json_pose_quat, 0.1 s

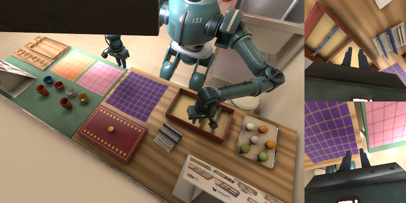R 382 -265 122, 0 0 -100, 0 -100 0, 26. L 495 264 96, 0 1 -100, 58 -81 -1, 20. Base. Camera 860 268 785, -44 -31 -85, -51 86 -5
{"right": {"position": [0.382, -0.265, 0.122], "rotation": [0.001, 1.000, 0.000, 0.000], "gripper": 0.026}, "left": {"position": [0.495, 0.264, 0.096], "rotation": [0.004, -0.953, -0.304, 0.001], "gripper": 0.020}, "base": [0.000, 0.000, 0.000]}

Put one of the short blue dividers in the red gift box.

{"left": {"position": [0.542, 0.217, 0.090], "rotation": [0.003, -0.889, -0.457, -0.003]}}
